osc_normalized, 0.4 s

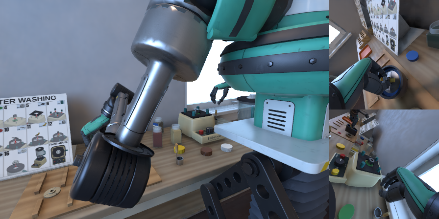R 539 -271 150, 12 24 -96, 42 87 26, 10, tips 15 35 124, 21 59 125, 4 60 125, -12 60 122, -27 62 109. L 364 402 76, 0 1 -100, -14 -99 -1, 5, tips 16 -31 124, 16 -59 126, 7 -45 63, -10 -43 56, -22 -42 51. Base. Camera -214 372 343, 90 -36 -24, -38 -92 -3

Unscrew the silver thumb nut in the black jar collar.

[0.000, 0.000, 0.000, 0.000, 0.000, 0.000, 0.80, 0.000, 0.000, 0.000, 0.000, 0.000, 0.000, 0.000, 0.000, 0.000, 0.000, 0.000, 0.000, 0.000, 0.000, 0.000, 0.000, 0.000, 0.000, 0.000, 0.000, 0.000, 0.76, -0.003, 0.037, 0.002, -0.007, -0.045, -0.001, 0.000, 0.003, 0.013, 0.000, 0.004, 0.013, -0.002, 0.000, 0.007, 0.000, 0.000, 0.000]
